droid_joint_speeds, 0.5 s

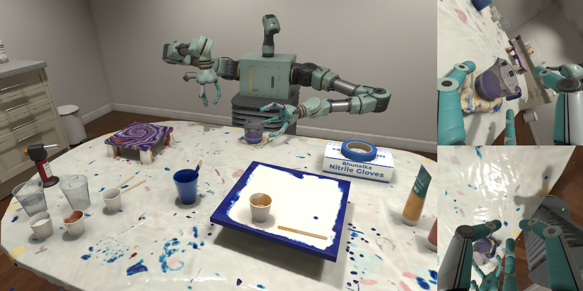R joints 116 35 -91 100 -107 118 31, 469 -150 899, 3 6 -100, -100 8 -3, 36, tips 0 -26 147, 23 13 147, -22 13 147. L joints 72 67 -85 137 3 -24 -93, 478 112 840, 64 -76 -11, 7 -9 99, 117, tips 0 54 149, 63 -36 147, -63 -37 147. Torso joints 115. Camera 1600 403 1336, -80 -37 -47, -39 92 -4

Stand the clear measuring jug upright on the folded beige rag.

[0.00, 0.00, 0.00, 0.00, 0.00, 0.00, 0.00, 0.74, 0.000, 0.000, 0.000, 0.000, 0.000, 0.000, 0.000, 0.000, 0.000, 0.96, 0.25, -0.56, 0.00, 0.80, 0.31, -0.53, 0.13, 0.000, 0.009, -0.001, 0.000, 0.000, 0.000, 0.000, 0.000, 0.000, 0.000]
